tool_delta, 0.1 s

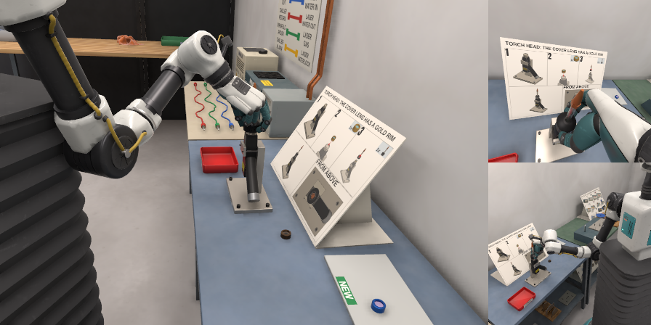R 38 301 850, 13 93 35, 93 1 -37, 33, tips 15 21 124, 24 70 125, 6 69 125, -10 42 57, -21 41 51. Base. Camera 507, 3 43 90, 100 -6 0

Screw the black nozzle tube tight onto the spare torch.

R501498500480500548485t502524493i498486496m500487495r500501499l500500500 B500500500
